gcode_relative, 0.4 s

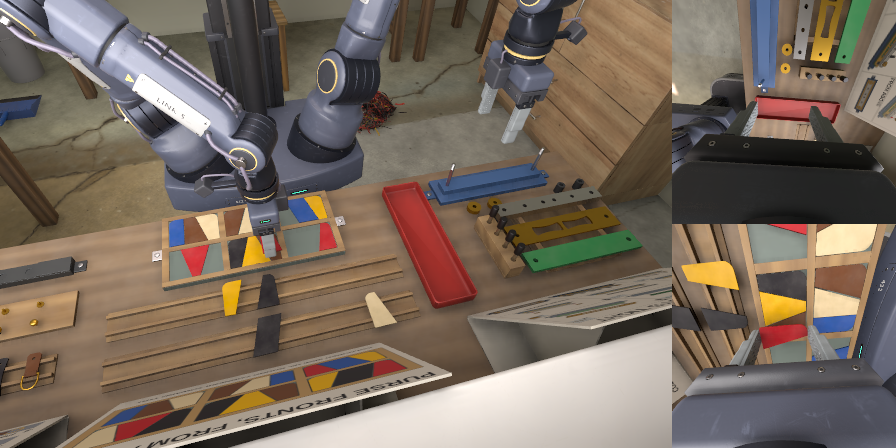R 344 -34 44, 0 0 -100, -100 0 0, 68. L 339 391 232, 0 0 -100, 100 0 0, 75. Camera 847 -46 674, -61 18 -77, 26 97 2

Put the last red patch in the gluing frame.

T1 G91 G1 X-55.6 Y33.0 Z-0.5 A0.0 B0.0 C0.0 S64.5
